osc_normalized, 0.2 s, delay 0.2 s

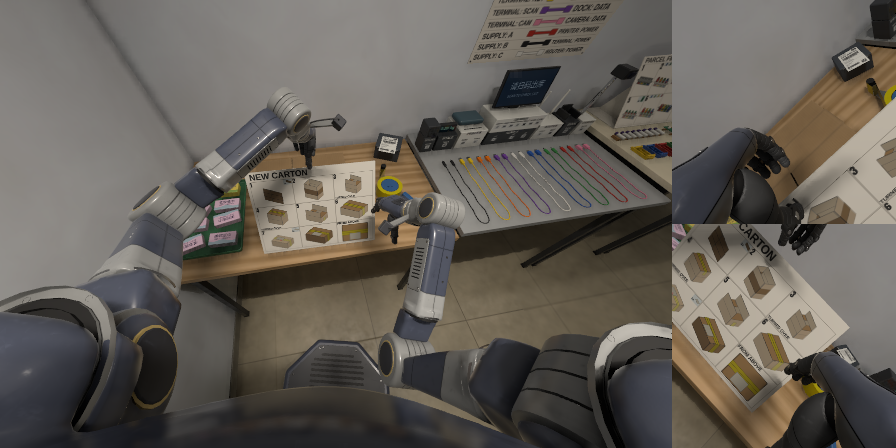R 487 -118 967, 3 2 -100, 89 45 4, 96, tips 15 -12 123, 21 106 124, 4 106 125, -13 107 122, -28 104 102. L 647 116 1069, -2 0 -100, -100 -5 2, 44, tips 15 -17 124, 21 -76 125, 4 -76 125, -12 -77 122, -28 -79 110. Base. Head 3 56. Camera 105 5 1528, 56 3 -83, 6 -100 0

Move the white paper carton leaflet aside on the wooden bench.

[0.000, 0.000, 0.000, 0.000, 0.000, 0.000, -1.00, 0.000, 0.000, 0.000, 0.000, 0.000, 0.000, 0.000, 0.000, 0.000, 0.000, 0.000, 0.000, 0.000, 0.000, 0.000, 0.005, -0.005, -0.106, 0.000, 0.000, 0.000, 0.08, 0.000, 0.000, 0.000, 0.000, 0.000, 0.000, 0.000, 0.000, 0.000, 0.000, 0.000, 0.000, 0.000, 0.000, 0.000, 0.000, 0.000, 0.000, 0.000, 0.000]
